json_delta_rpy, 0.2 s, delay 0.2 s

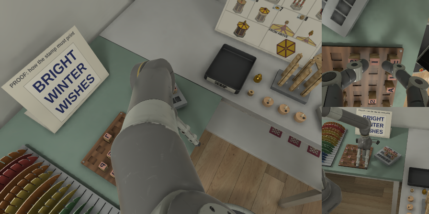R 554 96 51, -6 -3 -100, -88 -48 7, 25, tips 0 -25 176, 30 125 157, 0 23 178, -30 125 157. Camera 310 263 749, 40 -28 -87, -51 -86 5

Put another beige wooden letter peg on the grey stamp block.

{"arm": {"position": {"x": -0.4, "y": 0.1, "z": -4.1}, "thumb": {"thumb_x": 0.0, "thumb_y": 2.3, "thumb_z": 0.0}, "middle": {"middle_x": 0.0, "middle_y": -2.1, "middle_z": 0.0}}}
